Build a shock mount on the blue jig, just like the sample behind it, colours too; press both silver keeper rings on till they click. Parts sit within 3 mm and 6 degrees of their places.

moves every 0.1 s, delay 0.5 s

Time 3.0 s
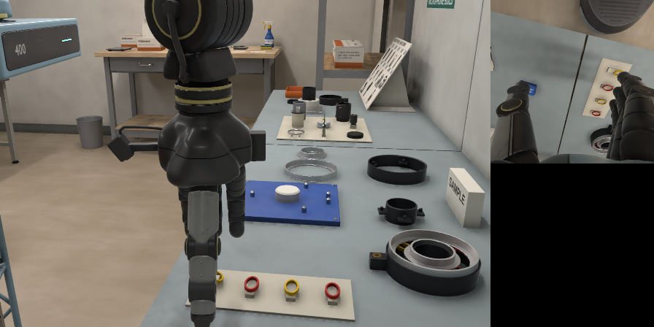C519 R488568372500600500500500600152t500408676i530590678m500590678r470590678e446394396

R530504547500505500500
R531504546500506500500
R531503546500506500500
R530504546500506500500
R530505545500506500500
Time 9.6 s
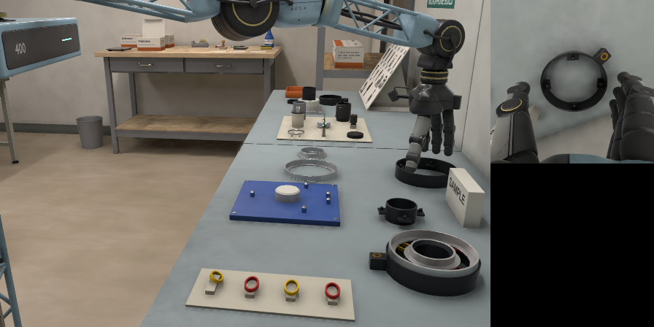C519 R608588522501600500562500578152t500410676i530588678m500588678r470588678e497504490

Rt500502500i500499500m500499500r500499500
R501499501500500500500t500501502i500496501m500496501r500496501
R500499500t500497500i500498500m500498500r500498500e502499501
R500497500t500501499e503489502
R499495499t500504500i500499500m500499500r500499500e505465503
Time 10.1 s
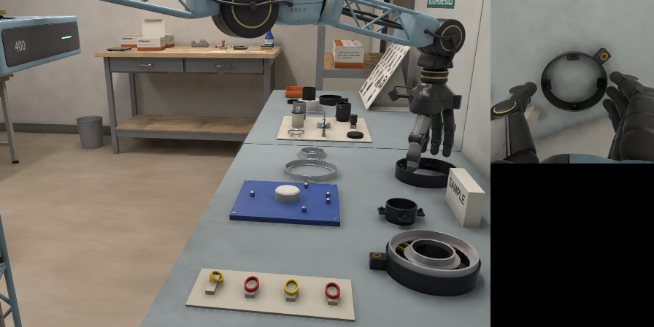C519 R608589522500600500562500578126t500424676i530573678m500573678r470573678e497502490

R497489498t500511501i500495501m500495501r500495501e505450504
R495489498t500501500i500500499m500500499r500500499
R496491499t500499499i500501500m500501500r500501500
R497491499
R494490497500502500500
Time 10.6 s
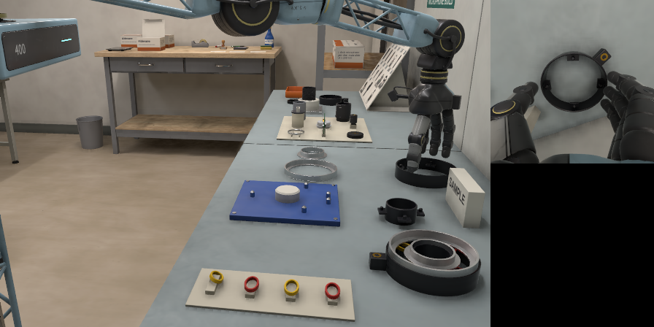C519 R608588522500600500562500578124t500424676i530571678m500571678r470571678e499495491

R488491494500506500500
R483491492500508500500
R480491491500509501500
R480491491500509501500
R475494489500514500500
